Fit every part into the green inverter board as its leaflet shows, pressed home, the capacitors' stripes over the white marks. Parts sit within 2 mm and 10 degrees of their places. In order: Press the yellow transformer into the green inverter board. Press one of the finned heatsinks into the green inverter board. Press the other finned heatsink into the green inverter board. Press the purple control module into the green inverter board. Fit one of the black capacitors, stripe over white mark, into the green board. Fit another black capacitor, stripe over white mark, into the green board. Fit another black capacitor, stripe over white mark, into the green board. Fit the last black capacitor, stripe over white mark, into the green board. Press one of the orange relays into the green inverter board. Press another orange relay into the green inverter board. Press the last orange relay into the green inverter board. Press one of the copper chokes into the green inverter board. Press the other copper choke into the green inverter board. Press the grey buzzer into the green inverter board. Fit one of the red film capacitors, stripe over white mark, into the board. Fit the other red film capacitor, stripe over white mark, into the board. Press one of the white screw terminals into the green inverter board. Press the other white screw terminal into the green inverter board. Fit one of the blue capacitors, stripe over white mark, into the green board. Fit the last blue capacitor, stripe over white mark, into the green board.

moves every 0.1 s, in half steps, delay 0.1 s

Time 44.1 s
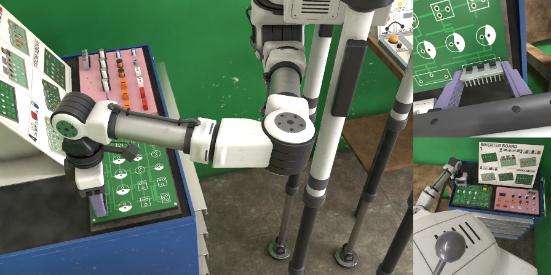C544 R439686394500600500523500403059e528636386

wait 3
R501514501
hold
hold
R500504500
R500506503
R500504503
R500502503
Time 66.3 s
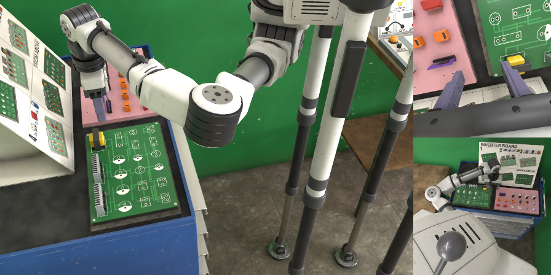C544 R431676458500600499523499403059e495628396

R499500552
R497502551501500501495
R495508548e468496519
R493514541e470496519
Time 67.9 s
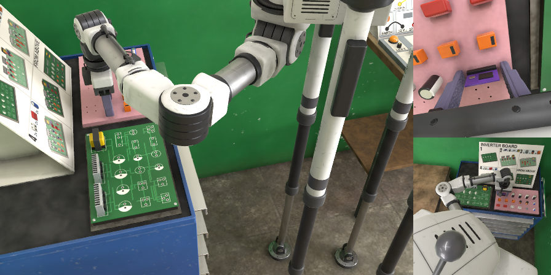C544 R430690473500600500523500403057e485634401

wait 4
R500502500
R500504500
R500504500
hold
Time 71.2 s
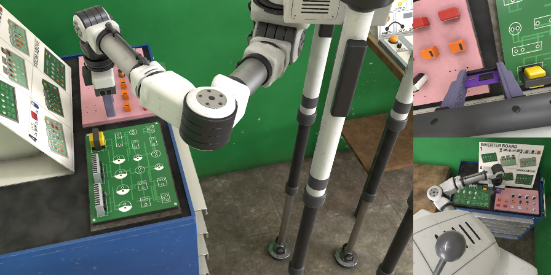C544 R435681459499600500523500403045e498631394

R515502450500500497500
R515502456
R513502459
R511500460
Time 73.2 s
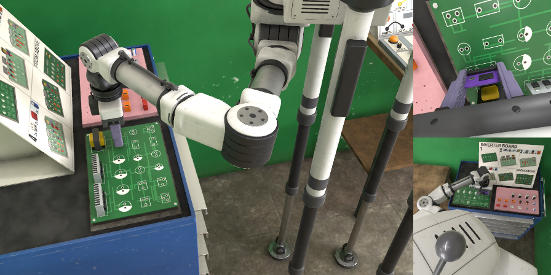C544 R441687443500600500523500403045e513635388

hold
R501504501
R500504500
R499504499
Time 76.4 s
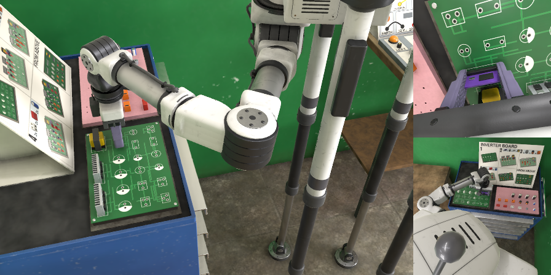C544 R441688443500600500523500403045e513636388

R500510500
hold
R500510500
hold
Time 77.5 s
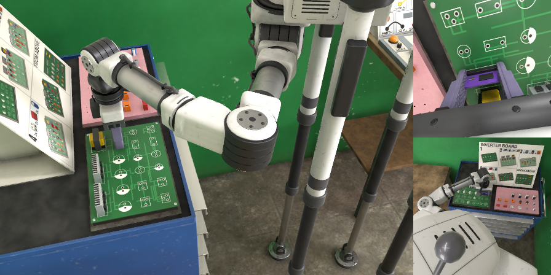C544 R441689443500600500523500403045e513637388

R500498497500500500500
hold
hold
hold
hold
hold
R500496497
R501496499
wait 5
R500500500
hold
hold
hold
R500500500500500500514
R500500500500500500511
hold
hold
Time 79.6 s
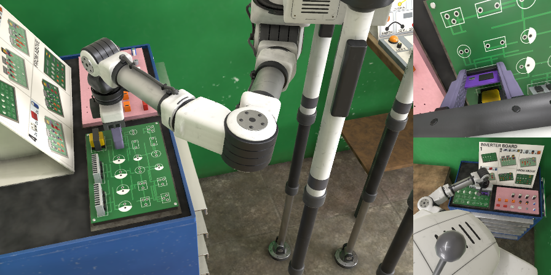C544 R441689443500600500523500403045e513637388

hold
hold
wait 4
R501492499
R501490499
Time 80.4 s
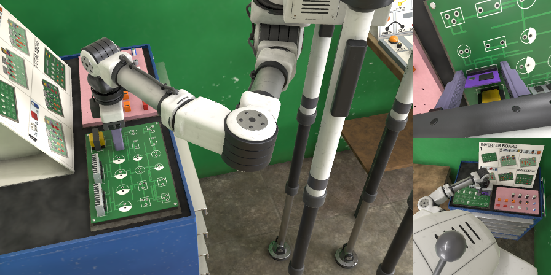C544 R441689443500600500523500403056e513637388

hold
hold
R500494500
R501488501
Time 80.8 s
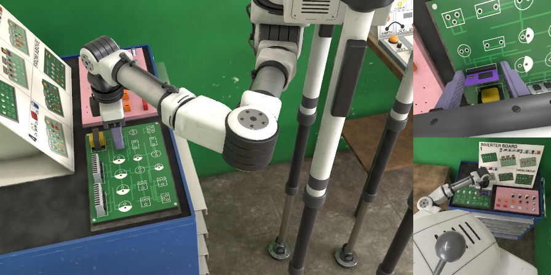C544 R441688443500600500523500403056e513636388

R501480501
R501474501
R499466501
R499464501500500500503
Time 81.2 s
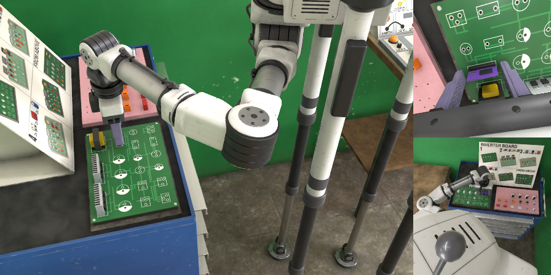C544 R441683443500600500523500403056e513634388

R496466510
R492468520500500500494
R489476531e469476511
R486486540500500500486
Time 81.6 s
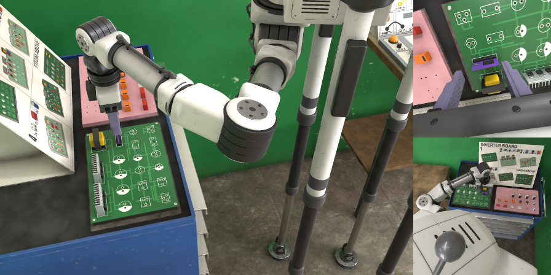C544 R440676446500600500523500403059e509630390

R486494548
R485496552500500500483
R482498555
R482500558500500500493
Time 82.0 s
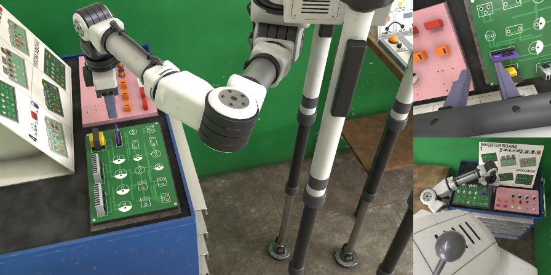C544 R437674456500600500523500403039e500628394

R481502562e446488529
R479504564e445488530
R478502562e446490531
R481500560e451492533
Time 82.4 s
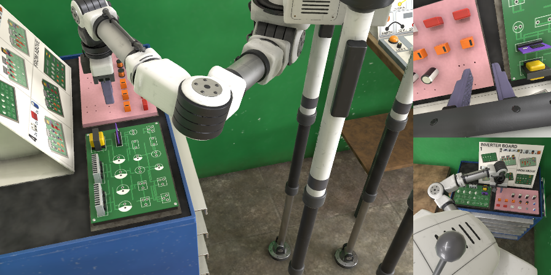C544 R433675469500600500523500403032e489626400

R483498557
R485498555
R485498552
R485502550
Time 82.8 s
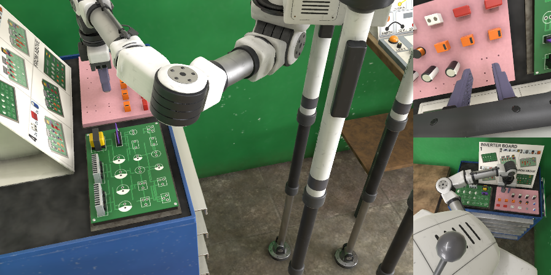C544 R429675480500600500523500403032e479625407

R485504544
R485508541
R486516534
R489524526e480504517
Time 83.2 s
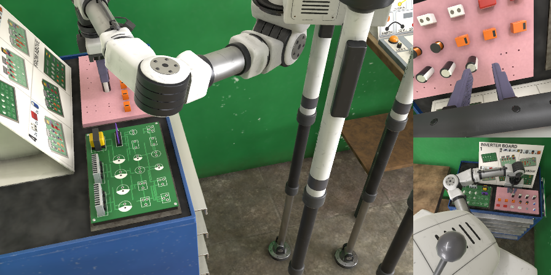C544 R426676489500600500523500403032e472625413

R494528514
R497526506
R499526501
R500524500
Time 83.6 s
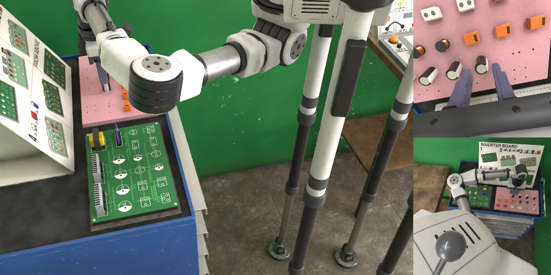C544 R425681492500600500523500403032e471627414

R500520500
R500518497
R500516497
R500514500
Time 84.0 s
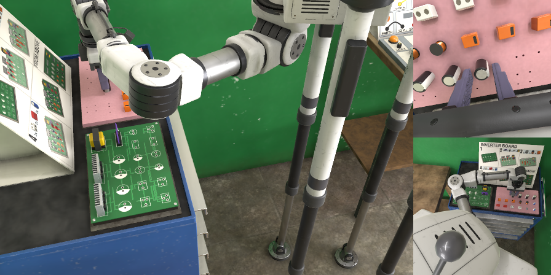C544 R425686492500600500523500403032e471630414

hold
R500502500
hold
hold
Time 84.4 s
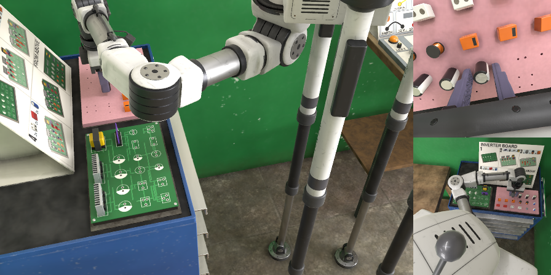C544 R425687492500600500523500403032e471630414

hold
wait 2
R500504500
hold
hold
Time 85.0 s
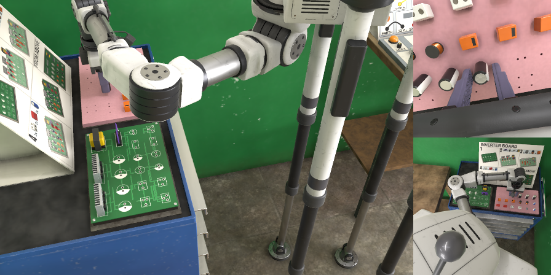C544 R425687492500600500523500403032e471631414

hold
R499500501
R497500503500500500468
hold
hold
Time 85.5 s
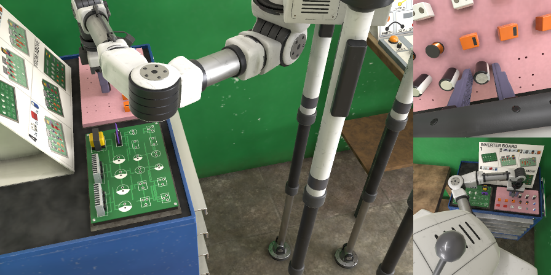C544 R425687492500600500523500403030e470631414

hold
hold
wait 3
R500492500
R500484500
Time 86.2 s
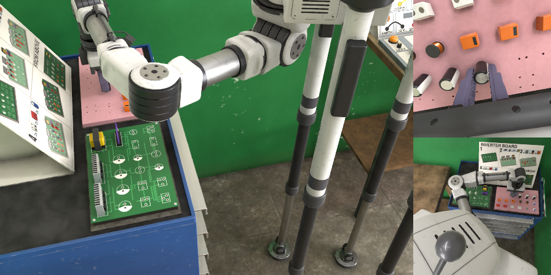C544 R425687492500600500523500403021e470630414

R501474501e500482503
R501470501e501478504
R501464501
R501462496
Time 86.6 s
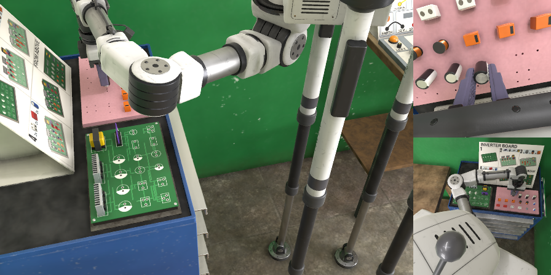C544 R425681492500600500523500403021e471627415

R504460487
R506464477
R508472469
R511484460
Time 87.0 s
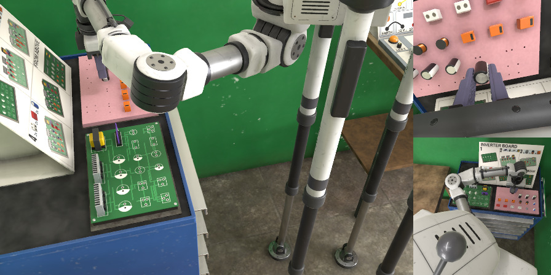C544 R426674488500600500523500403021e474624412

R512490453e535494470
R515494448
R515496442
R515500439
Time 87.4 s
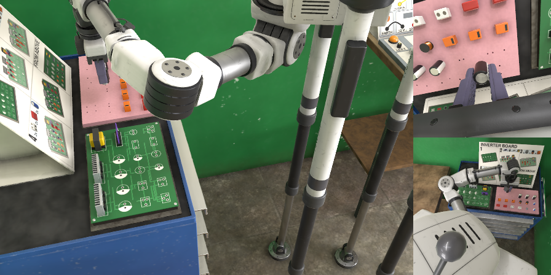C544 R429672478500600500523500403021e482624405

R515500431
R518500425e558504462
R522500418e566504461
R524502414e571508463
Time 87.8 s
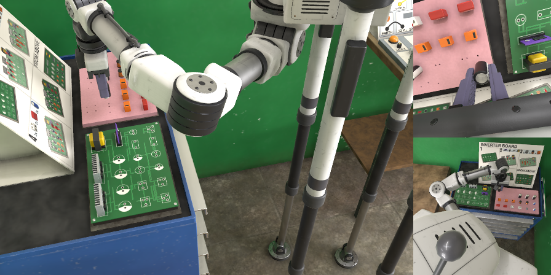C544 R433672462500600500523500403021e494626397

R524502408e572514464
R525502407499500499500e572512470
R525502409e571512474
R525502412e566512478
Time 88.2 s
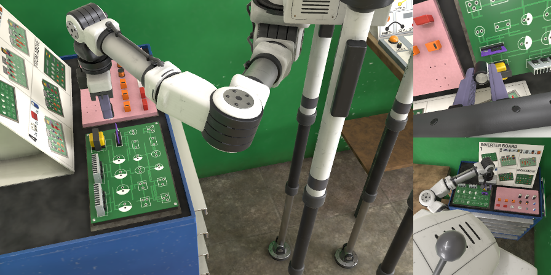C544 R438673443500600500523500403021e509629390

R522500415e564510481
R521500419e556508486
R521500425e555498490
R518500428e555474495
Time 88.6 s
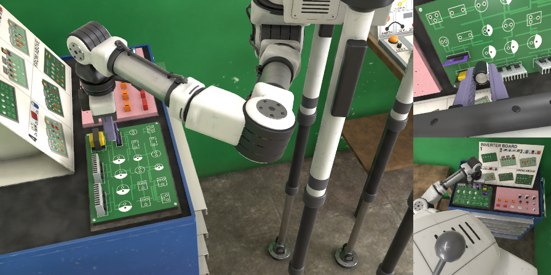C544 R442673426500600500523500403021e522630387

R518500431e551474497
R518500433e544490498
R517502438e537504497
R514500441e528506497
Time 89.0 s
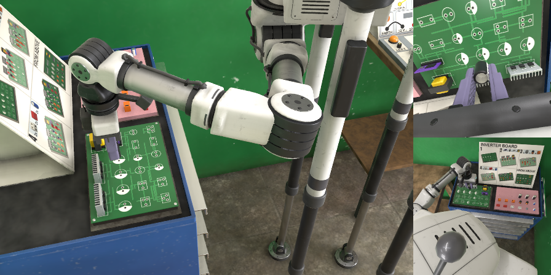C544 R445673412500600500523500403021e531627386

R512500445e525506497
R512502448e524506498
R514502449e524504498
R515504453e523504500
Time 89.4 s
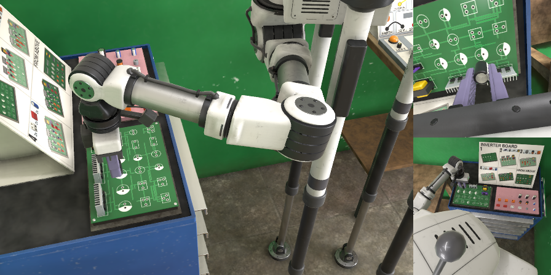C544 R448673401500600500523500403021e536629386

R513510459
R508516466
R506522475
R506526483
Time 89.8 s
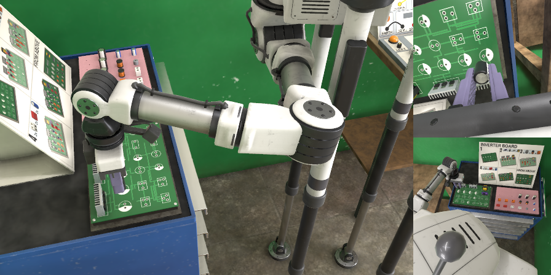C544 R450676394500600500523500403021e539631386

R501528493
R500526500
R499522501
R501518501
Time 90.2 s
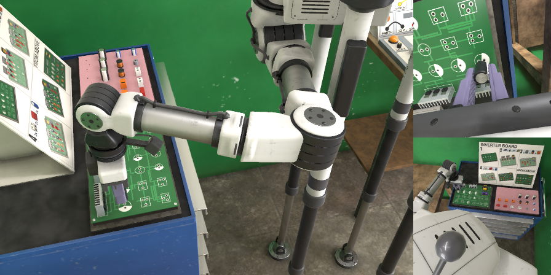C544 R450682393500600500523500403021e540634386

R500514500
R499510501
hold
hold
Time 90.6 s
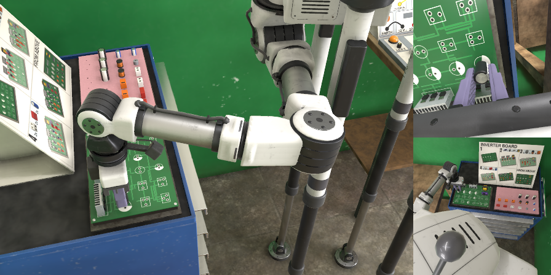C544 R450684393500600500523500403021e540635385

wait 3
R501500499
R501502499
R501504499
R501504499
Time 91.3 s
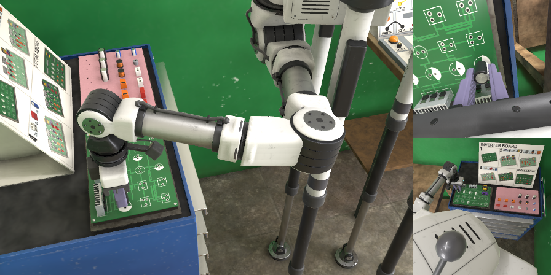C544 R450684393500600500523500403021e540636385

R501504499
R500506500
R500506503e500496500
R500506503
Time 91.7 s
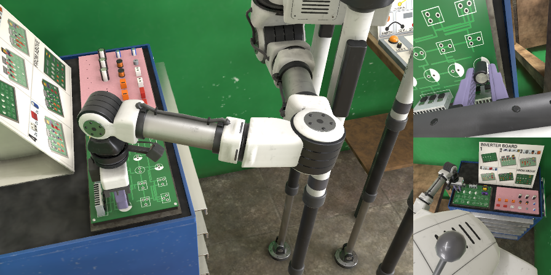C544 R450685393500600500523500403021e540636385

R500506500
R501506499
R500500500
R500496500
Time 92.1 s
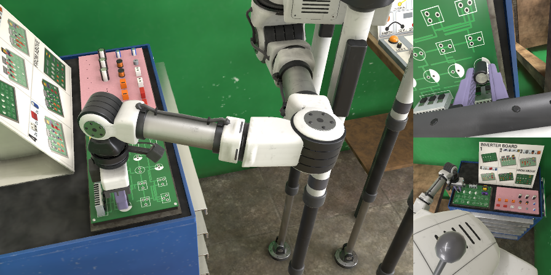C544 R450685393500600500523500403021e540635385

hold
hold
R500500500
hold
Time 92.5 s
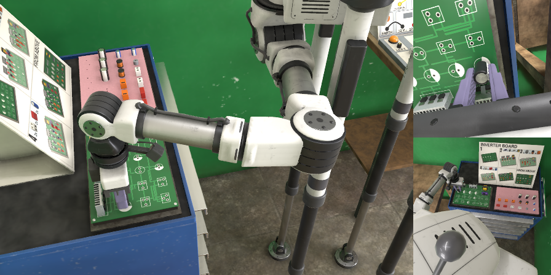C544 R450685393500600500523500403021e540635385

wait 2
R501502499
R501504499
R500506500
R500506500
R500506500
hold
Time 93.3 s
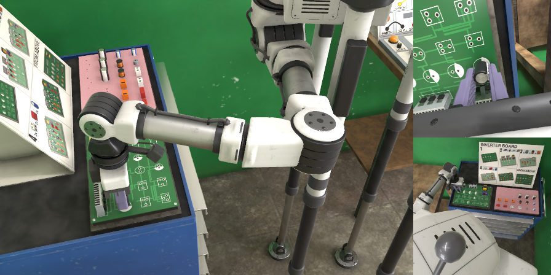C544 R450685393500600500523500403021e540636385

R500506500
hold
R501506501
R501506499
R500506500
hold
R500508500
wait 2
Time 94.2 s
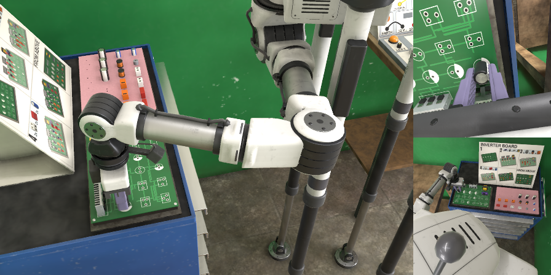C544 R450686393500600500523500403021e540636385

R500508500
R500510500
hold
R500510500
hold
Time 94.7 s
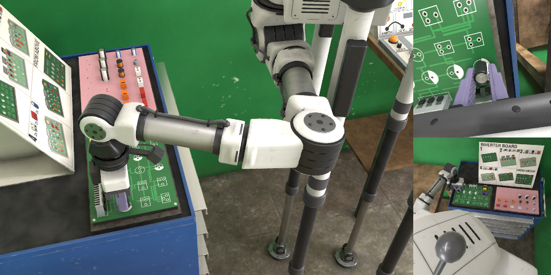C544 R450687393500600500523500403021e540636385

R500510500
R500512500
hold
R500514500
hold
hold
R499502499
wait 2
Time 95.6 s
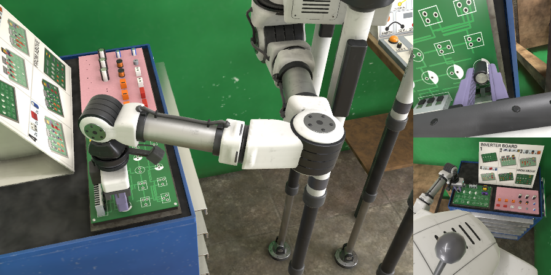C544 R450687393501600500523500403021e540637385

hold
hold
R500498500
R500494500
hold
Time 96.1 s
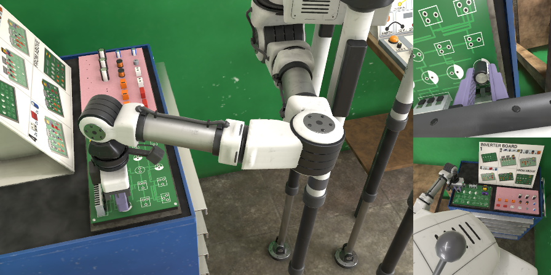C544 R450686393500600500523500403021e540637385

R500492500
hold
hold
hold
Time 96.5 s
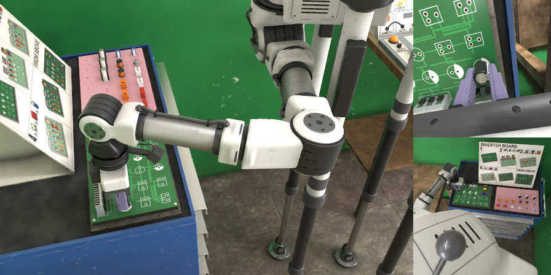C544 R450686393500600500523500403021e540636385

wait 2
R500500500
R500504500
R500510500
R500516500
R500520500
R500516500
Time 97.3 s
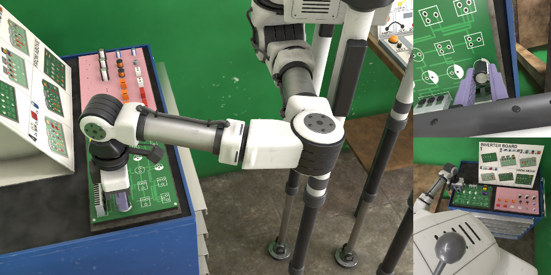C544 R450687393500600500523500403021e540637385

R500514500
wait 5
R500504500
R500508500
hold
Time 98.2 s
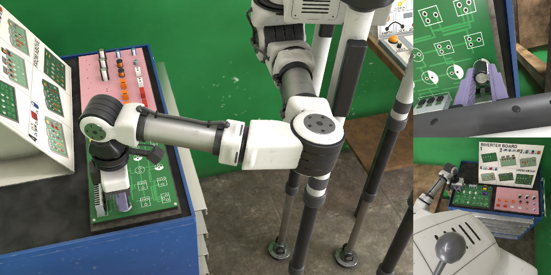C544 R450687393500600500523500403021e540637385

R501508499
R501506499
hold
hold
R501506501
R501504501
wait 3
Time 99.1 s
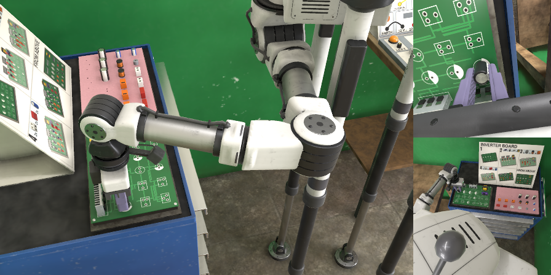C544 R450687393500600500523500403021e540637385

R501502499
hold
hold
R500502500
hold
R500500500
hold
hold
R501500499
hold
hold
R501498499
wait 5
R499498499
hold
hold
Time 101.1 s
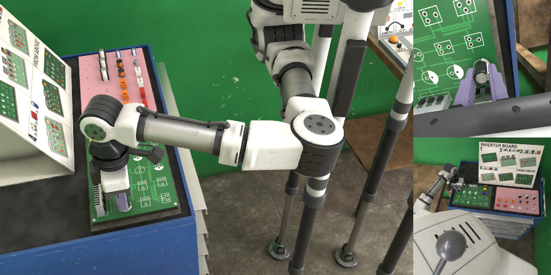C544 R450687393500600500523500403021e540637385

R500498497499500501515
R500498497499500501510
hold
hold
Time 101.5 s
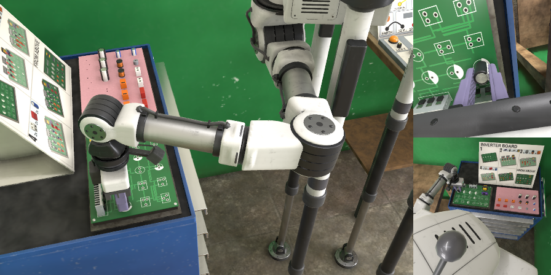C544 R450686393500600500523500403024e540637385

hold
hold
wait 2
R499492501
R499482501
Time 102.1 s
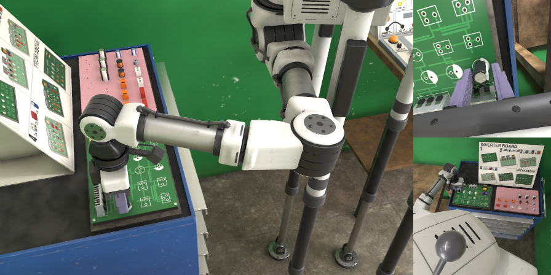C544 R450686392500600499523499403031e540637385

R500474503
R501468504
R500462508
R496462516e493474501
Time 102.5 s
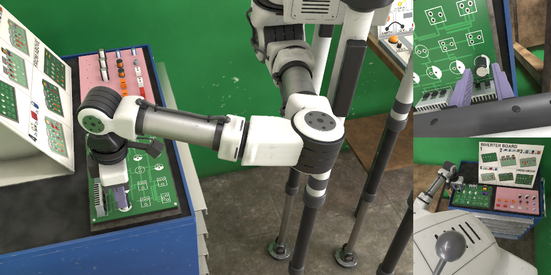C544 R450680393500600499523499403031e540634385

R492472528
R487484541
R486492554
R483496562
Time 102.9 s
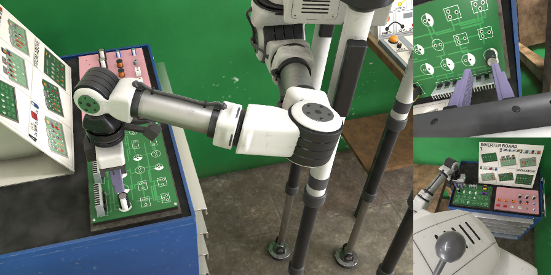C544 R449675400500600499523499403031e536631386

R482500569e467492502
R481502574e465490502
R479500581e456490504
R475498588e448490505
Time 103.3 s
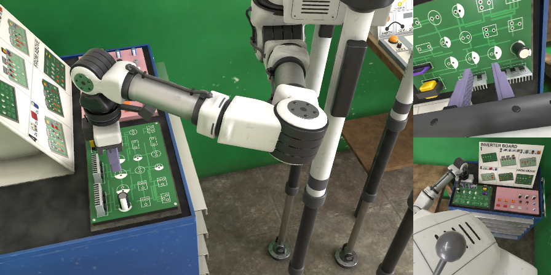C544 R445675414500600499523499403031e528629386

R472496593e438488509
R469496596e432486512
R472498599e428488516
R472500602e427488520
